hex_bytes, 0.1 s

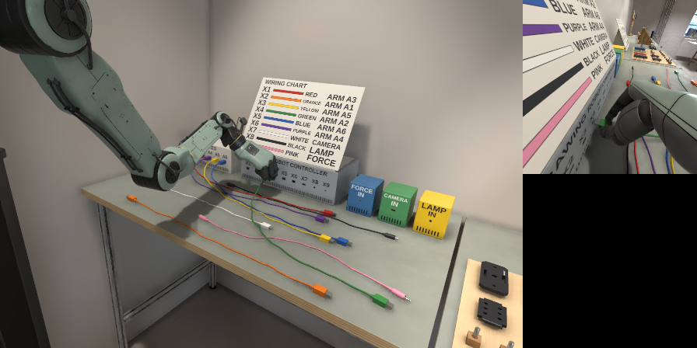R 47 431 1115, 31 87 38, 79 -1 -61, 3, tips 21 40 149, 21 71 150, 8 54 76, -14 52 67. Base. Camera 493, 2 36 93, 100 -4 0

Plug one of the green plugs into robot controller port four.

812801804800800800FFF8008008008008008008008008008037FB80D800800800
